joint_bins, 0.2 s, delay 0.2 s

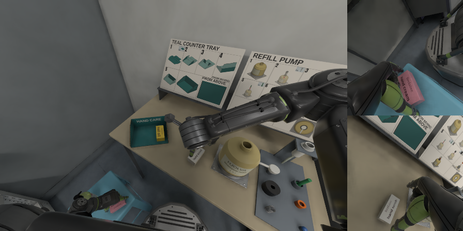R joints 104 16 -107 126 71 -101 142, 372 -60 912, 0 -1 -100, 84 -54 0, 72, tips 15 -12 123, 15 106 124, 7 44 74, -10 40 66, -22 39 59. L joints -26 14 27 73 70 -62 -108, 168 361 477, 0 0 -100, -65 76 0, 71, tips 15 12 123, 15 -106 124, 6 -43 74, -10 -40 66, -22 -39 60. Torso joints 370. Base. Head 8 45. Camera 101 13 1342, 70 10 -71, 14 -99 0

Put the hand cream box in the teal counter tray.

128 128 128 128 128 128 128 192 128 128 128 128 128 128 128 128 128 128 128 128 128 128 128 128 128 128 127 128 128 128 107 128 119 125 128 137 126 128 128 128 128 128 128 128 128 128 128 128 128 128 128 128
